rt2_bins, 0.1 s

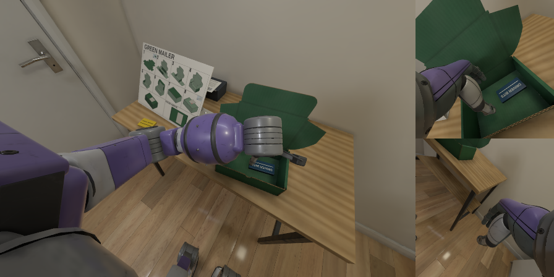R 104 -448 851, 0 0 -100, 98 18 0, 31, tips 15 24 124, 20 70 126, 4 69 125, -12 70 122. L 453 -5 905, 0 0 -100, -100 -3 0, 70, tips 15 -4 125, 21 -90 126, 4 -89 125, -13 -90 121. Base. Head 25 52. Camera 155 32 1305, 56 26 -79, 42 -91 0

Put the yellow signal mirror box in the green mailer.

0 128 128 128 128 128 128 172 128 128 128 128 128 128 128 128 128 128 128 128 127 145 128 128 128 128 58 128 128 128 128 128 128 128 128 128 128 128 128 128 128 128 128 128
